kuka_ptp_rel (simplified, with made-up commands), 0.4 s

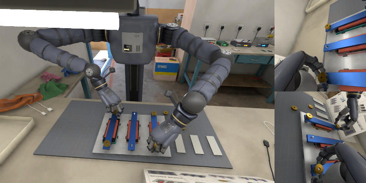R joints 92 45 -112 123 57 -40 38, 438 -67 62, 0 -1 -100, 58 82 -1, 38, tips 16 21 124, 24 75 125, 7 73 124, -10 41 60, -21 40 54. L joints 80 40 -91 80 99 -47 -26, 616 135 63, 0 0 -100, -50 87 0, 21, tips 15 -29 124, 24 -65 125, 6 -64 125, -10 -40 66, -21 -39 60. Torso joints 655. Base. Camera 899 57 533, -80 -2 -60, -4 100 2

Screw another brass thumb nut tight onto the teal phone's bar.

R: PTP_REL {A1 3.25, A2 -1.76, A3 -3.05, A4 -8.01, A5 36.42, A6 5.74, A7 -51.25}
R: GRIP(38.7)
R: SET_thumb({thumb_x -1.1, thumb_y 0.7, thumb_z 0.0})
R: SET_index({index_x 0.1, index_y -2.1, index_z 0.1})
R: SET_middle({middle_x -0.7, middle_y -2.7, middle_z 0.4})
R: SET_ring({ring_x 0.1, ring_y -2.1, ring_z 3.2})
R: SET_little({little_x -0.2, little_y -0.1, little_z 1.3})
L: PTP_REL {A1 -1.32, A2 -2.53, A3 2.98, A4 -5.83, A5 7.52, A6 -6.56, A7 -16.95}
L: GRIP(2.0)
L: SET_thumb({thumb_x 2.8, thumb_y -25.2, thumb_z -10.7})
L: SET_index({index_x -2.4, index_y 12.6, index_z -4.2})
L: SET_middle({middle_x -0.2, middle_y 11.0, middle_z -5.6})
L: SET_ring({ring_x 0.0, ring_y 0.0, ring_z -2.5})
L: SET_little({little_x 0.3, little_y 0.0, little_z -2.6})
